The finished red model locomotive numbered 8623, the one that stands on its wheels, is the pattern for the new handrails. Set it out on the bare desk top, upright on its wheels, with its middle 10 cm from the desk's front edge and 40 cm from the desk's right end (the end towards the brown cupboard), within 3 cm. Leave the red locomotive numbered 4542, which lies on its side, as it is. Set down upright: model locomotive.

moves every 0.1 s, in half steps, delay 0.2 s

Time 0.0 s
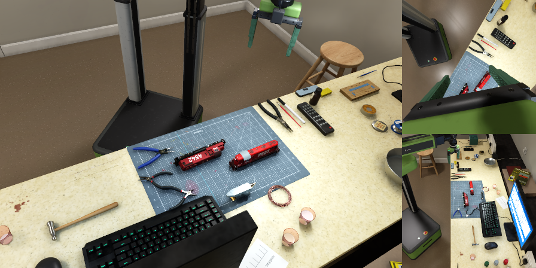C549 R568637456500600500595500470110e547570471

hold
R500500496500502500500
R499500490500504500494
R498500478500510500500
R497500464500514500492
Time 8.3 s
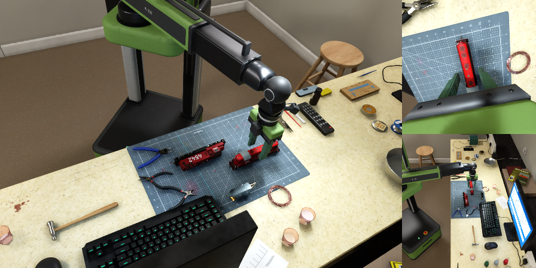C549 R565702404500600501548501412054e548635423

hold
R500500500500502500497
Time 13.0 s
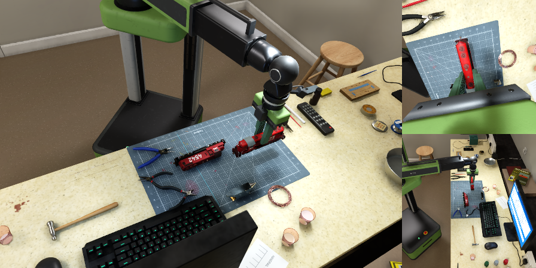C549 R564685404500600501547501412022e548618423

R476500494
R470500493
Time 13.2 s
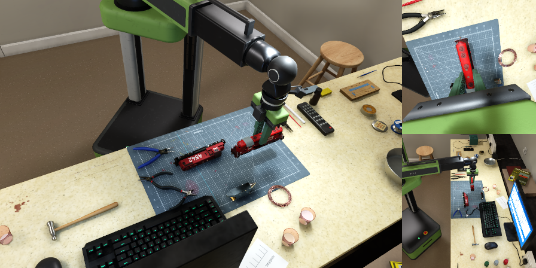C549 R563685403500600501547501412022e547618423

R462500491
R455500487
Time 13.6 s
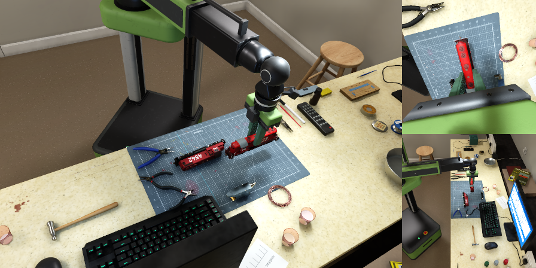C549 R558685402500600501547500412022e543618422

R437500482
R431500481
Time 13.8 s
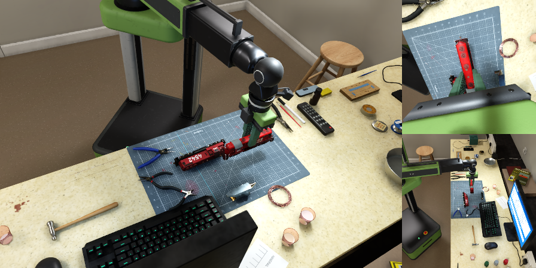C549 R552685401500600501547500412022e537618421

R425500479
R420500479
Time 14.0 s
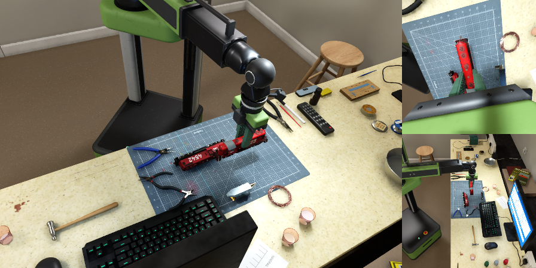C549 R548685399500600501547500412022e534618420

R417500477
R415500476
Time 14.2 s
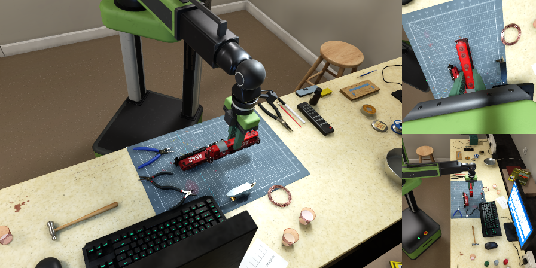C549 R541685398500600501547500412022e529618419

R411500474
R405500473
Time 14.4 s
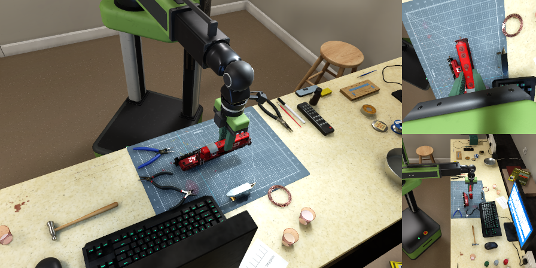C549 R532685395500600501547500412022e519618417

R402500474
R398500474
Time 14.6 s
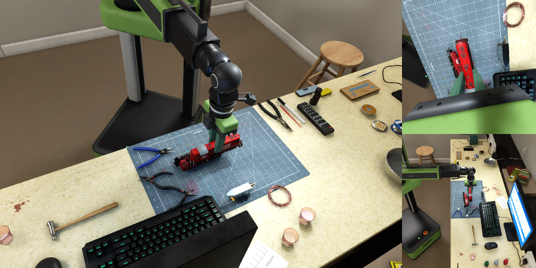C549 R524685393500600501547500412022e512618415

R397500476
R395500475
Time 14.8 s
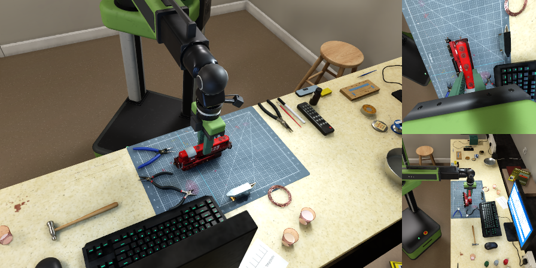C549 R515685390501600501547500412022e505618414

R394500474
R391500470
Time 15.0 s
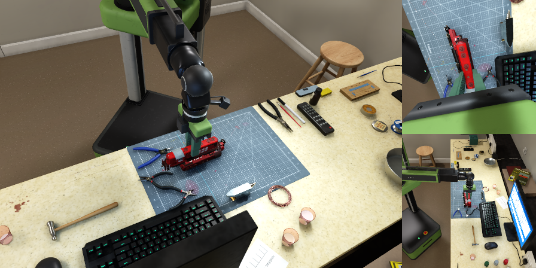C549 R506685388501600501547500412022e497618412

R392500468499502502500
R394500469
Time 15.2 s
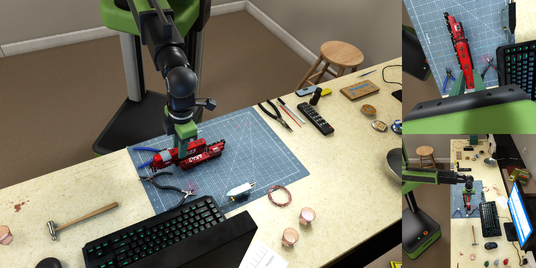C549 R497685386501600501547500412022e489618410

R395500470
R395500470
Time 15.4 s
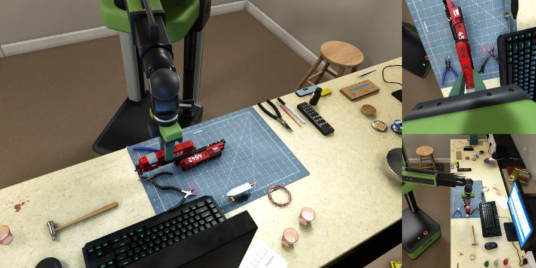C549 R490685384500600501547500412022e485618409

R394500469
R395500470
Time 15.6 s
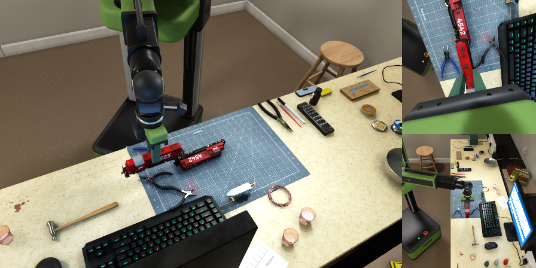C549 R478685381500600500547500412022e473618406

R399500472
R402500474
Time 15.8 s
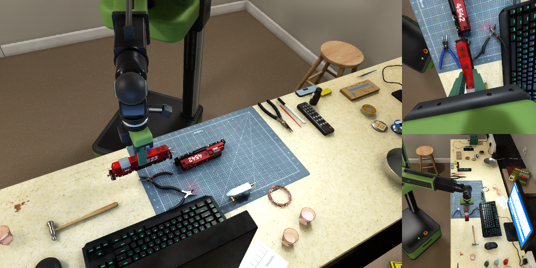C549 R469685378500600501547500412022e466618403

R407500474
R410500476
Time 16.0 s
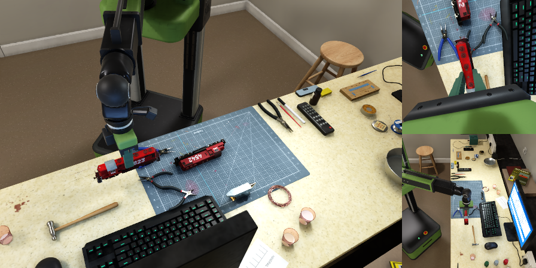C549 R460685376500600500547500412022e458618401

R414500478
R416500479
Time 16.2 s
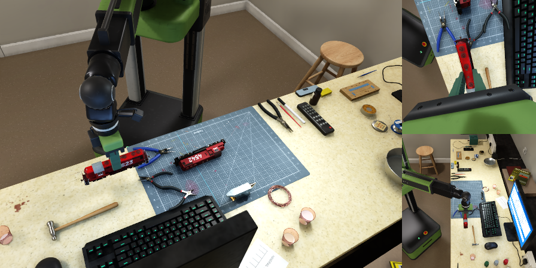C549 R454685374500600500547500412022e455618400

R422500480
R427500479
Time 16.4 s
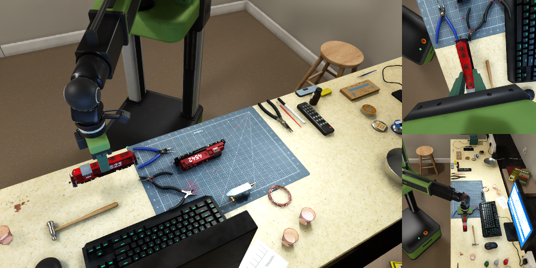C549 R445685372500600500547500412022e445618397

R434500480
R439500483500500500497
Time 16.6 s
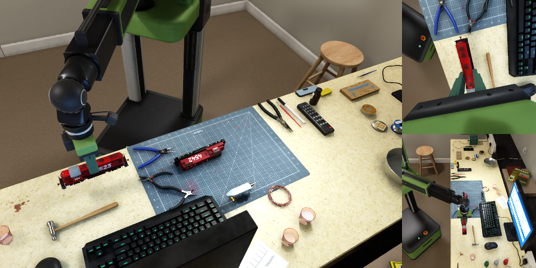C549 R438685370500600500547500412019e440618395

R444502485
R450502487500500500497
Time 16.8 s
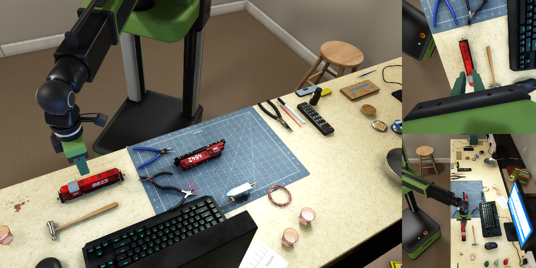C549 R433685368500600501547500412016e435618393

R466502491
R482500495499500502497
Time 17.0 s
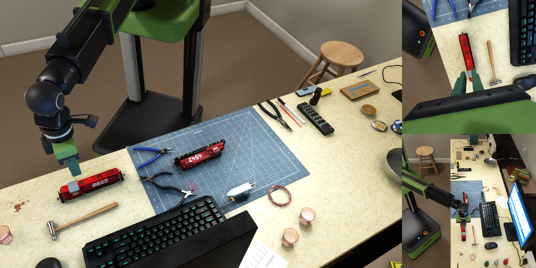C549 R428685367501600501547500412013e431618392

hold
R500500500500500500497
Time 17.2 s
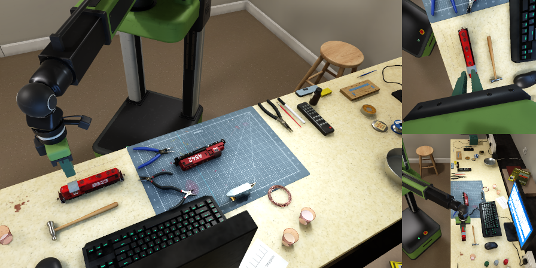C549 R426685366501600501547500412010e430618392

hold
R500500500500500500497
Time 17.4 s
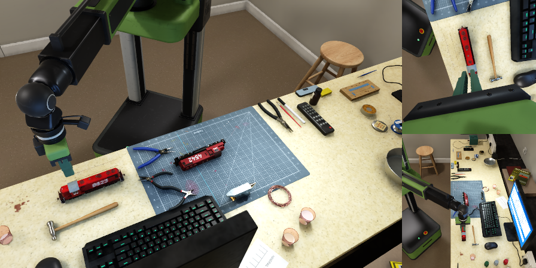C549 R426685366500600500547500412005e429618392

R500500500500500500517
R504500500
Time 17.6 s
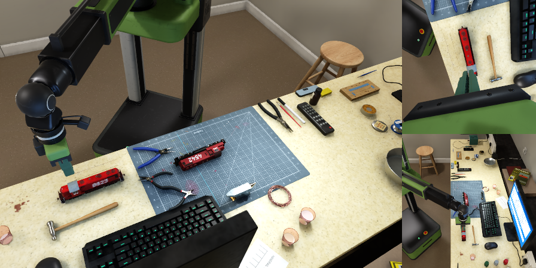C549 R426685366500600500547500412000e429618392

R510500503500500500523
R519500506
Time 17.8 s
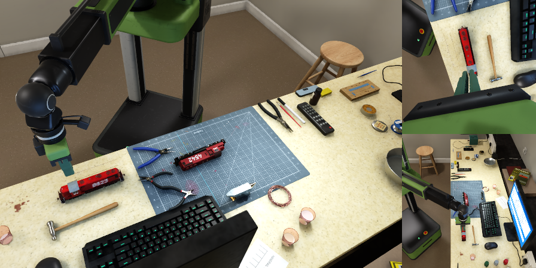C549 R426685366500600500547500412013e429618392

R525500509500500500508
R533500511
